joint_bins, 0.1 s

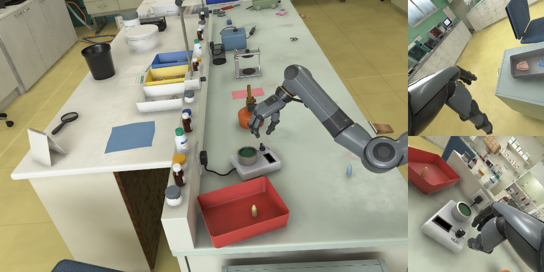R joints 58 41 83 80 -18 -95 -62, 350 -777 99, 10 -18 -98, 89 -43 17, 27, tips 17 25 124, 26 69 125, 6 69 125, -13 40 67. L joints 107 45 -68 75 -101 87 -127, 606 -13 259, 0 0 -100, -100 0 0, 96, tips 17 13 122, 29 -106 123, 6 -107 125, -18 -107 121. Torso joints 399. Camera 1103 -117 792, -50 -66 -56, -73 67 -14

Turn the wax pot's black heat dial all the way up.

127 125 129 128 130 130 126 50 128 127 128 128 128 128 128 128 128 128 128 128 128 128 128 128 128 128 128 255 128 128 128 128 128 128 128 128 128 128 128 128 128
